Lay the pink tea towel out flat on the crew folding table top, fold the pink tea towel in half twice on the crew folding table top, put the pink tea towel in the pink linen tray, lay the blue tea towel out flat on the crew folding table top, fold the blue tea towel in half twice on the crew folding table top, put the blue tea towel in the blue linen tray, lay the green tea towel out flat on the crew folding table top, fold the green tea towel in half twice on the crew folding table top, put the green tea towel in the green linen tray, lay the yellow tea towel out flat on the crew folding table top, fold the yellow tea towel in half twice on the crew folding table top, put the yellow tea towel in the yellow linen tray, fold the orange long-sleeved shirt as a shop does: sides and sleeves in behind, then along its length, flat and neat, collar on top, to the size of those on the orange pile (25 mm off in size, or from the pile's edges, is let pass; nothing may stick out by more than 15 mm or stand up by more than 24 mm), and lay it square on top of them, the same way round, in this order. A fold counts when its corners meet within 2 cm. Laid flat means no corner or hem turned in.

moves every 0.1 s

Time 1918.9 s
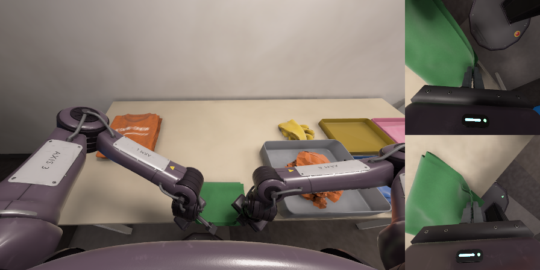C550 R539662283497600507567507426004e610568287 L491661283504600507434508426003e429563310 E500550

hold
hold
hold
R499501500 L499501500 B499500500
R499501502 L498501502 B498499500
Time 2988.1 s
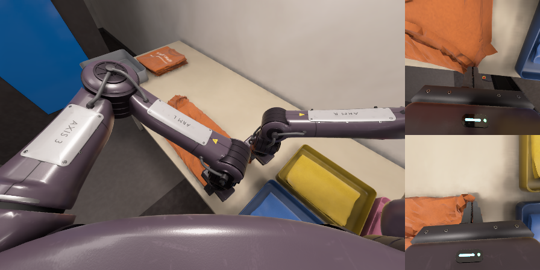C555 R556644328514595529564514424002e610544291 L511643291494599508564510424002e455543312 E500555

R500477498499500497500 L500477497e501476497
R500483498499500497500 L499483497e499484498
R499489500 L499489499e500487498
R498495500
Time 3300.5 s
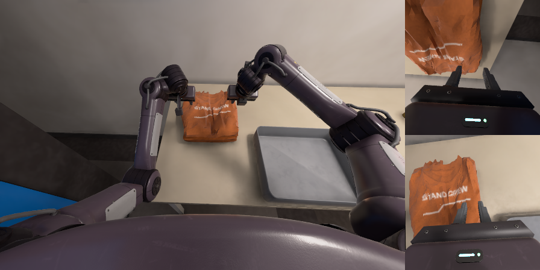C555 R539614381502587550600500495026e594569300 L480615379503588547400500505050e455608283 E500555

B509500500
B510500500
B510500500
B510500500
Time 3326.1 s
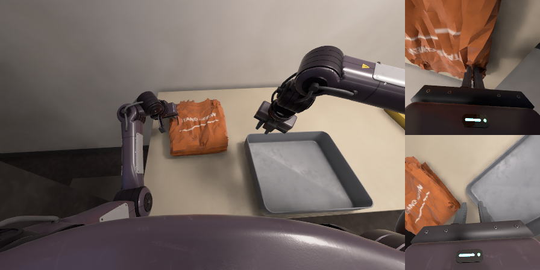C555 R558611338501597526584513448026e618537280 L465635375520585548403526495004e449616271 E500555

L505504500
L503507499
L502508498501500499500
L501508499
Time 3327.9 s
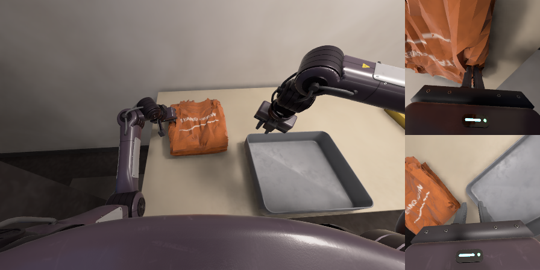C555 R558611338501597526584513448026e618537280 L462641375521585548404526495004e443618268 E500555

L499501499
hold
hold
hold
hold
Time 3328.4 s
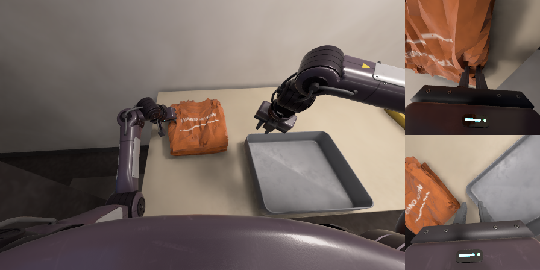C555 R558611338501597526584513448026e618537280 L462641375521585548404526495013e443618268 E500555

L500501499500500500507
hold
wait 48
L499500499500500500506
hold
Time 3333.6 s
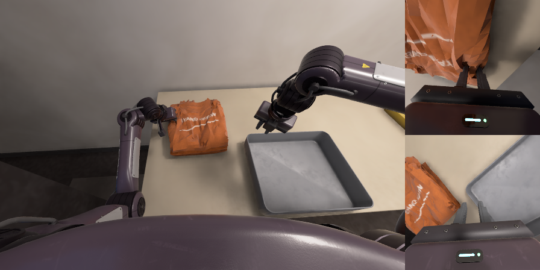C555 R558611338501597526584513448026e618537280 L462641375521585548404526495020e443618268 E500555

hold
hold
hold
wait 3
L499500499
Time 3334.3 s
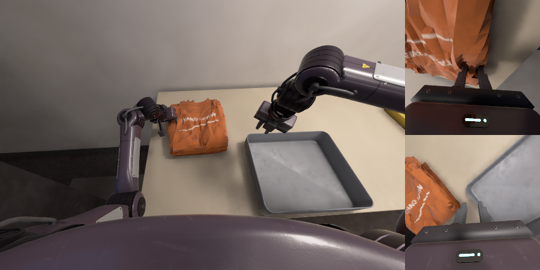C555 R558611338501597526584513448026e618537280 L462641375521585548404526495026e444618268 E500555

L499498499
L499495498
L499493497
L499491496
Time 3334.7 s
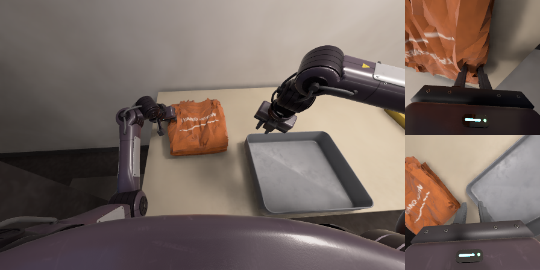C555 R558611338501597526584513448026e618537280 L462638375521585548404526495026e446618269 E500555

L499490496
L498489496
L498489497500500500505
L499487497500500502500
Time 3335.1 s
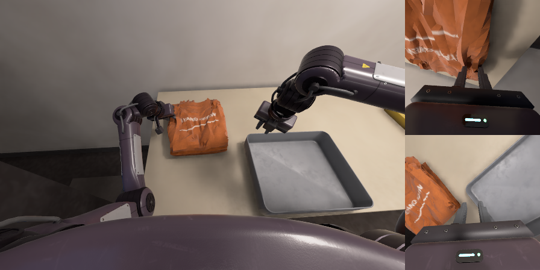C555 R558611338501597526584513448026e618537280 L461634374521585548404526495026e451617270 E500555

L499485498500500504512
L500480499500500508500
L501474500499500511510
L502472501499500513500
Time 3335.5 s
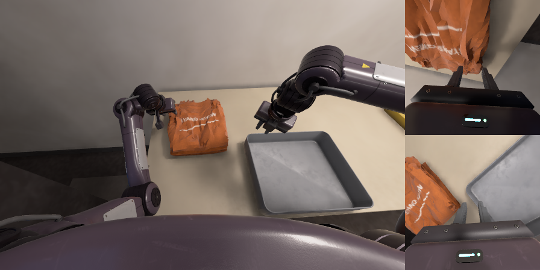C555 R558611338501597526584513448026e618537280 L461626373513587548402518495045e456614274 E500555

L503473501499500513500
L501480501500500509500
L500488501500500505500
hold
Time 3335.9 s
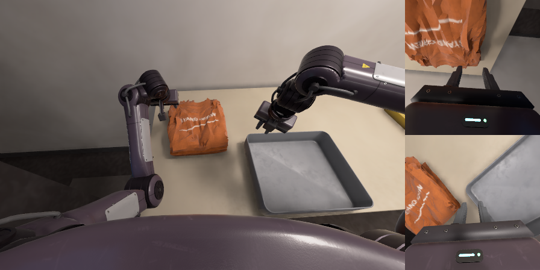C555 R558611338501597526584513448026e618537280 L462615374498588547400501495048e457611279 E500555

L499500499500500501505
hold
hold
hold
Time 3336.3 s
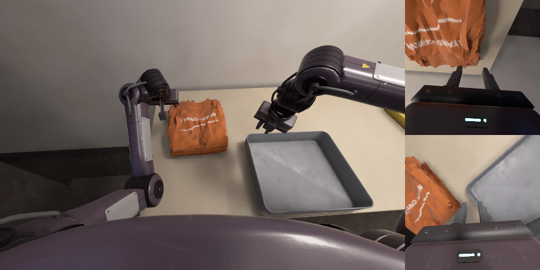C555 R558611338501597526584513448026e618537280 L462615374498588547400500495048e457610279 E500555

L500500499500500499505
L500500499500500499497
L499501499
hold
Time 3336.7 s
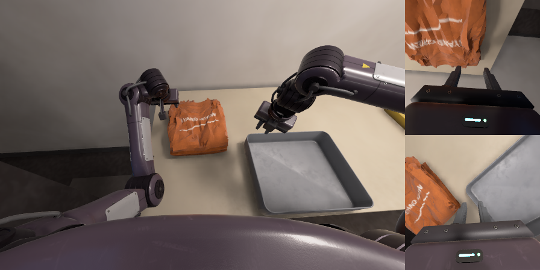C555 R558611338501597526584513448026e618537280 L463615374498588547400501495053e458610279 E500555

hold
hold
L501499496e499500499
L504497493e499502496
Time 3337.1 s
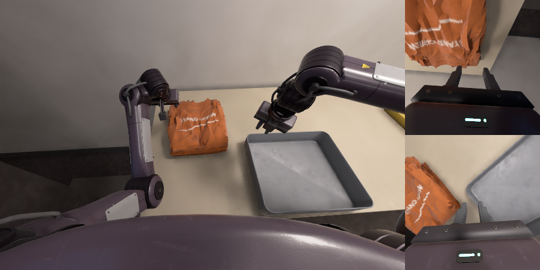C555 R558611338501597526584513448026e618537280 L463614373498588547400501495050e457611279 E500555

L503498494501500500503e496503496
Le491504498
Le489503499
L499501499500500500496e490503499
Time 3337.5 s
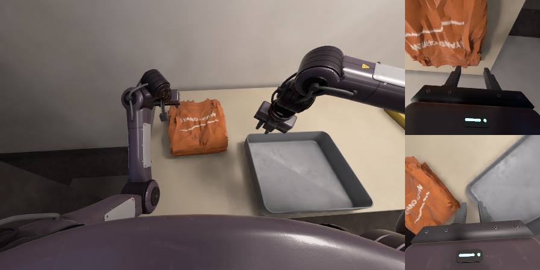C555 R558611338501597526584513448026e618537280 L464614373498588548400501495053e454613276 E500555

Le490502499
L501499495500500500484
L508494485502500500500e500504493
L515489475503500500472e504506488
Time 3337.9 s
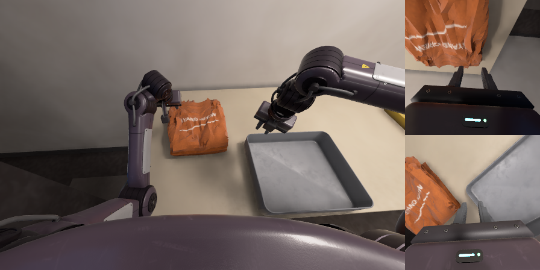C555 R558611338501597526584513448026e618537280 L465613370498588548400501495042e452615273 E500555

L519487469502500500500e507506487
L521486468502500500486e508504488
L522486469503500500500e507503489
L521487470503500500487e507502491
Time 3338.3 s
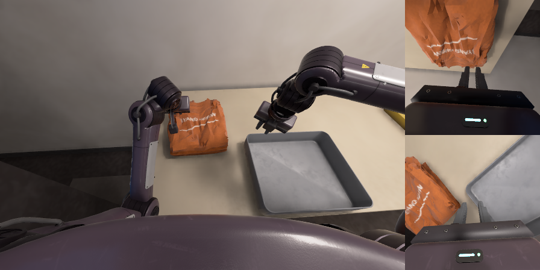C555 R558611338501597526584513448026e618537280 L476606355498585553400500495006e454618266 E500555

L519488471502500500500e506502493
L516489474502500500500e506501496
L511493482
L506496489
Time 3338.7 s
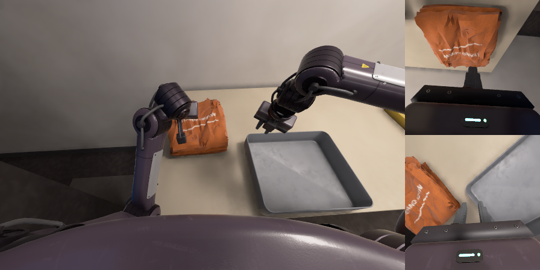C555 R558611338501597526584513448026e618537281 L482601346498584555400500495000e455619263 E500555

hold
hold
L502501499
L507501499
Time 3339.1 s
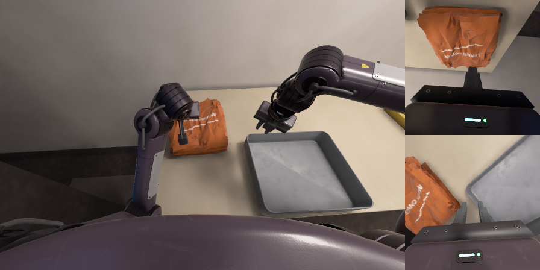C555 R558611338501597526584513448026e618537281 L484601345498584554400501495000e456619262 E500555

L517501501
L526501502e497494517
L529500501e495493520
L527500500
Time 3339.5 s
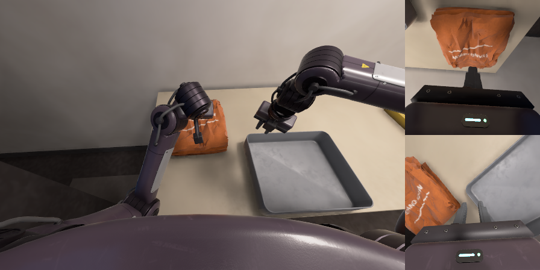C555 R558611338501597526584513448026e618537281 L493601346497584554400500495000e454617268 E500555

L519500499
L510500498
L503501499
L500501499
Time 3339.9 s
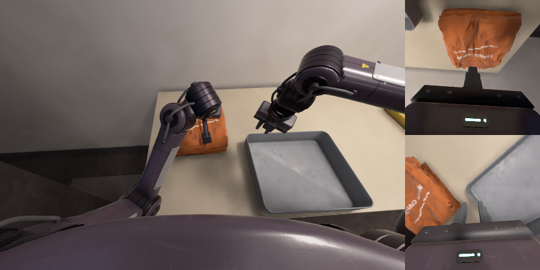C555 R558611338501597526584513448026e617537281 L499601346497584554400500495000e455616271 E500555

hold
hold
R484508502504494498503e491492510 L487512500500500500514
R469516504507487495497e481486521 L475523502500500500509
R462518505508485494500e476490527 L469527503
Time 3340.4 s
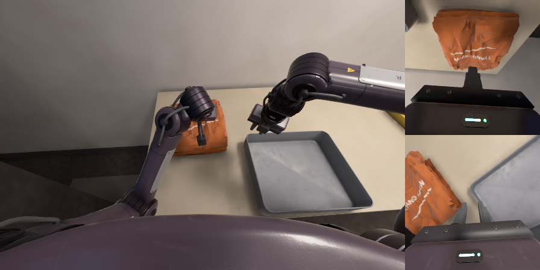C555 R553614339501596529588513454026e613534285 L495604347497584554400500495000e450618267 E500555

R462516506508485494493e475496526 L469526504501500500511
R464516506508485494500e474500525 L471526504
R465516506509485495491e473503524 L472525503500500500500
R464515506509485495500 L472524503500500500503
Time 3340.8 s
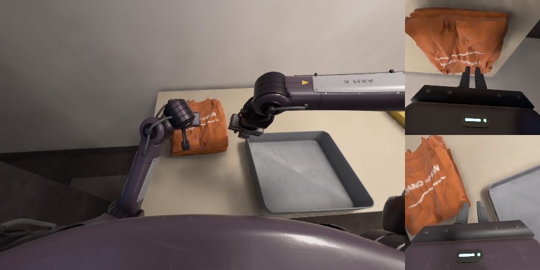C555 R538620342502591541597508477019e602534296 L483615349497584555400500495011e442621259 E500555

R464515506508485495500 L472526503500500500507
R464516506508484494500 L471527503
R468516505508486495500 L473525504
R480519503505491497500 L483524502
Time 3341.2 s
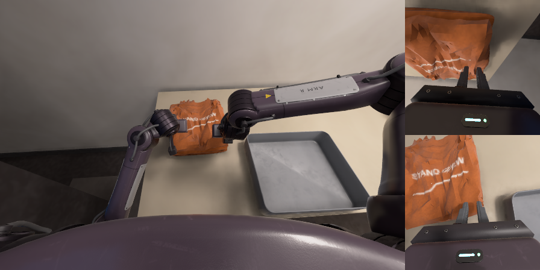C555 R521628345498585553600501503019e589537305 L470628351498584554400500495018e435622252 E500555

R494522501502497499503 L494523500
R501524500 L501522499
R501524499e498509501 L502522499
R500525499e496509502 L501523499
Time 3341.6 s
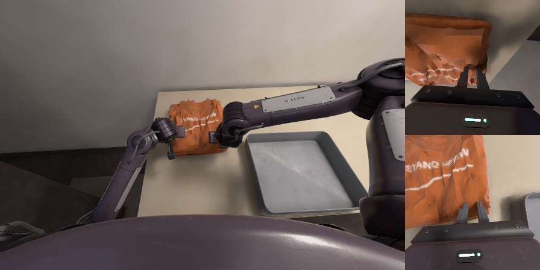C555 R519638346497584554600500505022e586543308 L468637351497584554400500495018e424620251 E500555

R500523498500500501495e499510502 L501522499
R500515498 L500515499
R501507497 L501504498
R502494498 L501491498
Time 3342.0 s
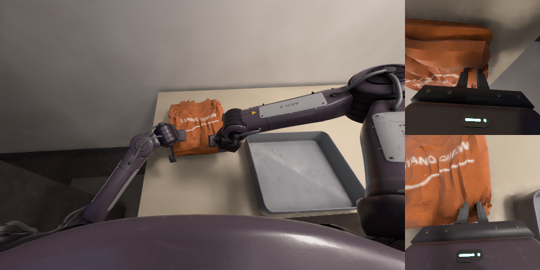C555 R519643347497583556600501505018e586546309 L469642352498583555400501495018e418618253 E500555

R503479498 L500477498
R502468498 L499469498
R501465499 L499469499
R500478510 L499481509
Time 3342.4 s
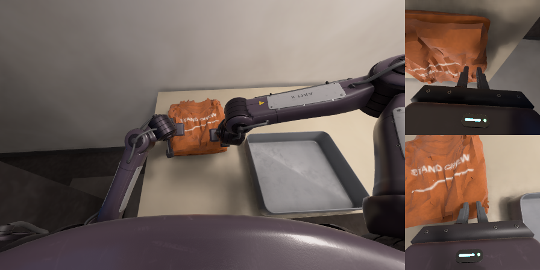C555 R520631346496584555600501505017e589539306 L468630351498584555400501495018e432622251 E500555

R499493523e496493501 L499494523
R497501530 L499500530
R497504529 L499503528
R499512517 L499511515
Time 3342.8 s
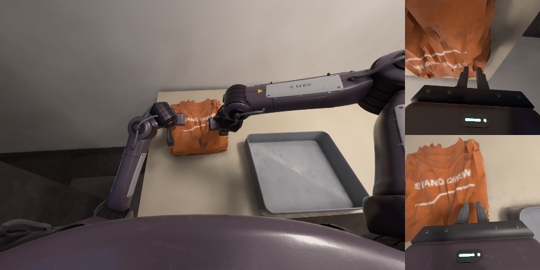C555 R519629356497584554600500505017e587538307 L468629361498584554400500495018e435620260 E500555

R499520504 L499519503
R499523498 L499522497
R499524498 L499523497
R500526499 L500523499
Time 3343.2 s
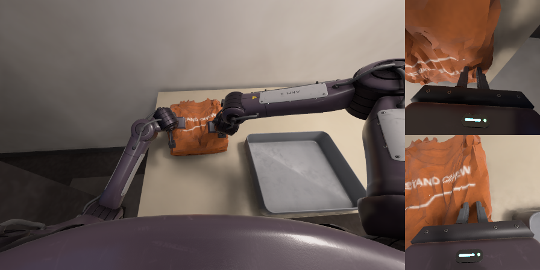C555 R519639359497584554600500505017e585544308 L468638363497584555400500495018e427619260 E500555

R500524499 L501522500
R500516498 L501513500
R501508497 L500503499
R501496499e499491500 L501490500
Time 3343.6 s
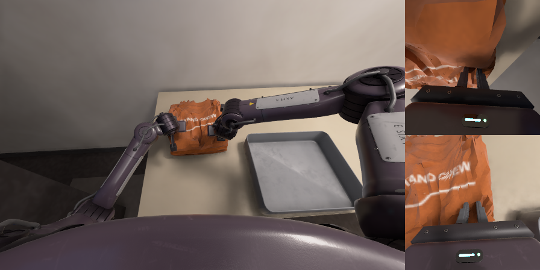C555 R518643360497583556600500505017e585547310 L468643364497583555400500495018e422617262 E500555

R501480499 L501476501
R500468498 L500468500
R500464500 L500467500
R500476511 L499479509
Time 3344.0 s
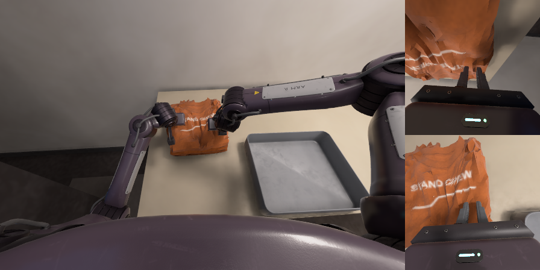C555 R518631359497584554600500505017e586539307 L468630363498584555400501495018e434620261 E500555

R499492524 L497494520
R499501531 L494502527
R499503528 L494504527
R500510515 L496510515
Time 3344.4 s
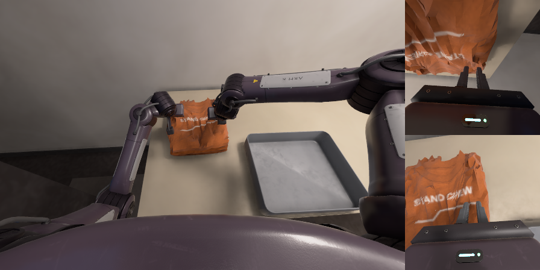C555 R518629369497584554600500505017e584539308 L466629373498584554400500495018e435616270 E500555

R501519503 L498517502
R501524497 L499522497
R500525498e494509503 L501523498
R500526499 L501523499e489497497
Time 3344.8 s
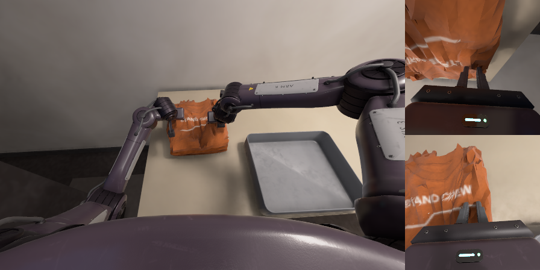C555 R518639372497584554600500505017e582544309 L466638375497584554400500495018e428615270 E500555

R500523500 L500521499
R500515499 L500514498
hold
hold
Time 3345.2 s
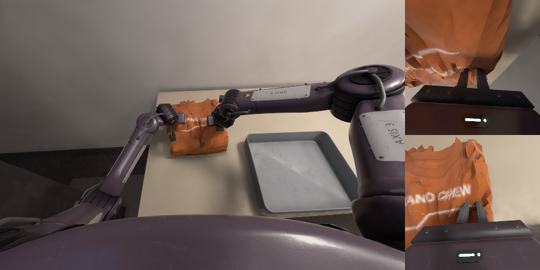C555 R518643373497583555600501505017e581547311 L466643375498584555400500495018e426615269 E500555

hold
R501493499 L501488500
R501478500 L500473499
R501468500 L500466499
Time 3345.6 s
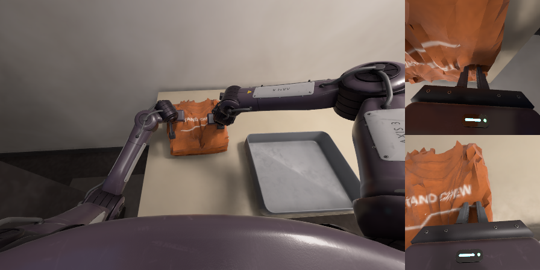C555 R518639372497584554600500505017e582544309 L466638375498584555400500495018e429616269 E500555

R501465500 L500468497
R500477507 L500480497
R498492518
R497501525
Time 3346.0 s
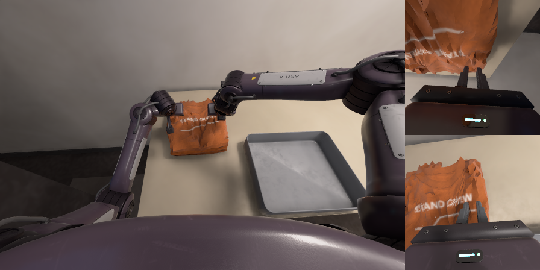C555 R518629376497584554600500505017e582540309 L466629374498584555400500495018e435617270 E500555

R497503525
R498510515e488503504
R498519503
R500524498
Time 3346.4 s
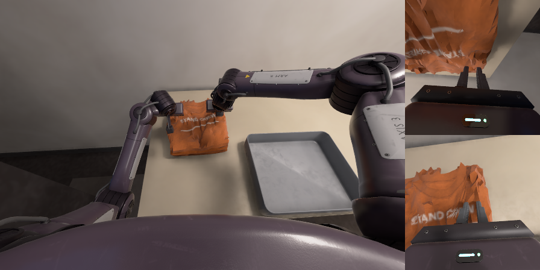C555 R517633383497584554600500505017e577543310 L466629374498584554400500495018e435617270 E500555

R500525498
R501524498
R501522498
R500514498
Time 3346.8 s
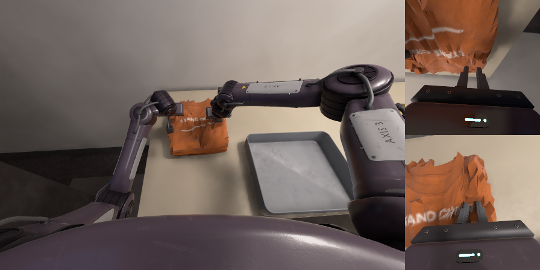C555 R517643383497584555600501505017e576548311 L466629374498584555400500495018e435617270 E500555

R501506497
R501493498
R501478499
R501467499
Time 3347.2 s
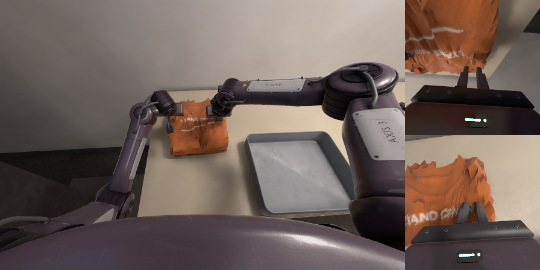C555 R517638383497584555600500505017e577546311 L466629374498584554400500495018e435616270 E500555

R501465501
R502478518
R504496536e481500505
R502512529
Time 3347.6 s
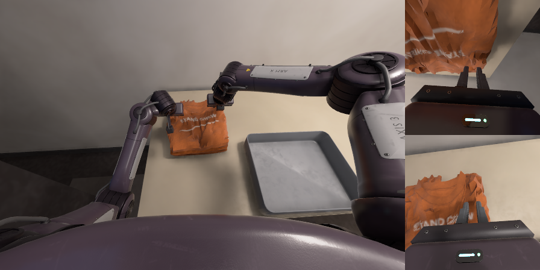C555 R518628389497584554600500505017e575542312 L466628374498584555400500495018e435617270 E500555

R500521511
R500525499
R500524497
R500524497
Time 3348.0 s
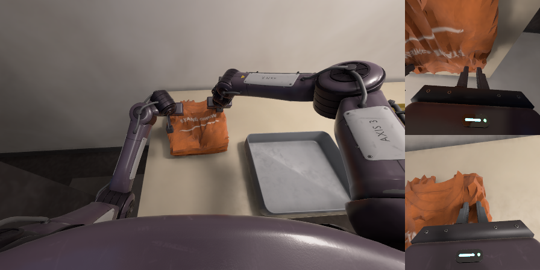C555 R518638394497584554600500505017e572547312 L466628374498584555400500495018e435617270 E500555

R500524497
R500516498
R500505497
R500493498
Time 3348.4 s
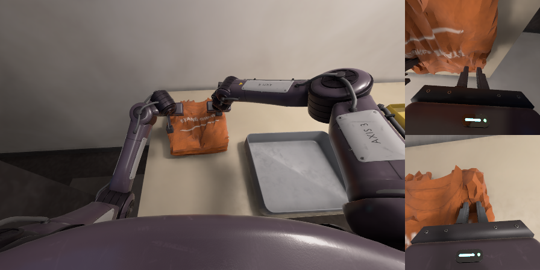C555 R518643394497583555600500505017e571550313 L466628375498584555400500495018e435617270 E500555

R500478499
R500466499
R500464499
R497477509
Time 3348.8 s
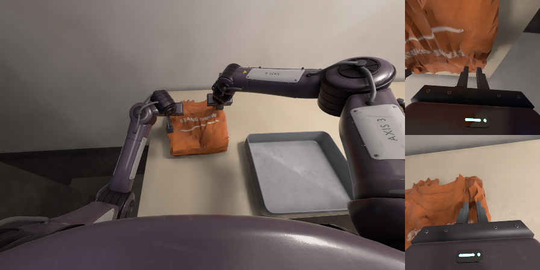C555 R518631394497584555600500505017e574543311 L466628374498584555400500495018e435617270 E500555

R496492520
R495500526
R496503525
R498511514
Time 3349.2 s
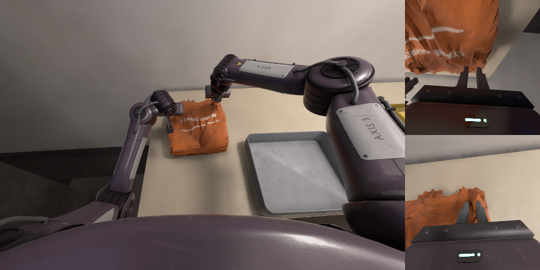C555 R516629404497584554600500505017e565546313 L466629374498584554400500495018e435616269 E500555

R499519504
R500524499
R501524499
R501524499e490510500
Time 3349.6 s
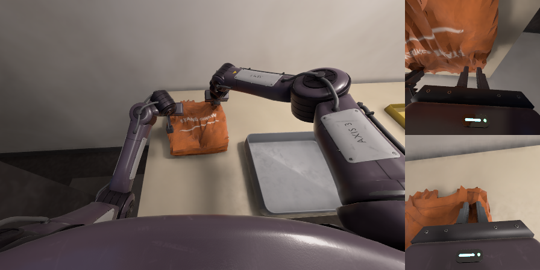C555 R516637406497584554600500505017e562552313 L466628374498584555400500495018e435617270 E500555

R500523498e490510500
R500513498e493508500
R500504497
R501491498
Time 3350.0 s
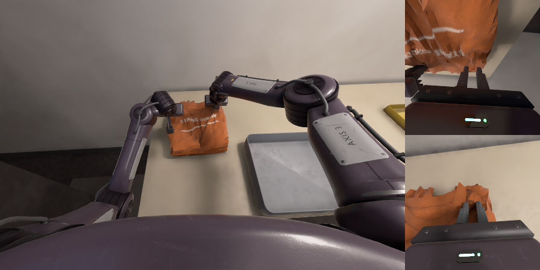C555 R516644406497584555600500505017e560555314 L466629374498584555400500495018e435617270 E500555

R501476499
R501465499500500500500
R500465497
R500478497
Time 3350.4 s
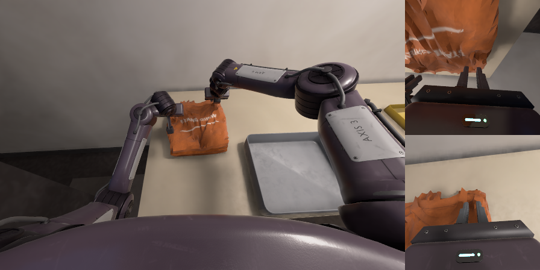C555 R516631405497584555600500505017e563547313 L466629374498584555400500495018e435617269 E500555

R500493499
hold
hold
L500500499
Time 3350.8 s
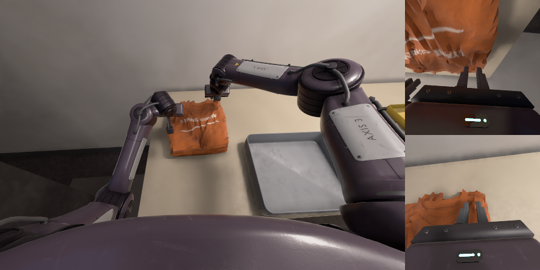C555 R516630405497584554600500505017e563546313 L466630374498584554400500495018e435617269 E500555

hold
R501500498 L501499499
R502500498
L501500499
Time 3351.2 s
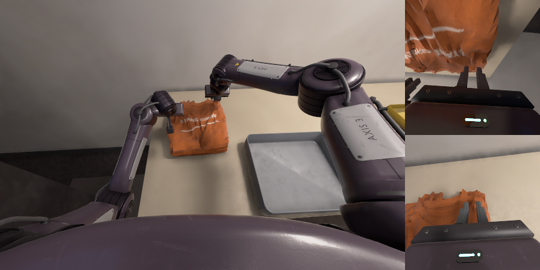C555 R516630405497584554600500505017e564546313 L466629374498584555400500495018e435616270 E500555

hold
hold
hold
R502499496 L502497495
R504496493 L505492491500500500495
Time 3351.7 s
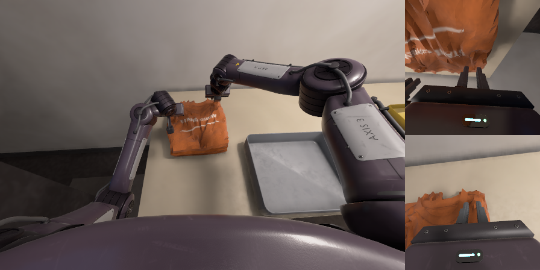C555 R516629405497584554600500505017e565546313 L466629373498584554400500495018e435617269 E500555

R509492488 L510485483
R513489484 L514480476500500500492
R515487480 L517476471
R515487479 L518474469
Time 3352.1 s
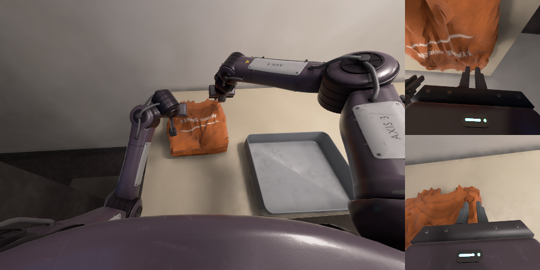C555 R521625399497584555600500505017e574541311 L472620364498584555400501495010e443619265 E500555

R514487479 L518473469
R513487480 L517473470500500500490
R513487480 L517474470e520501500
R515487479499501500505e518487490 L516476472
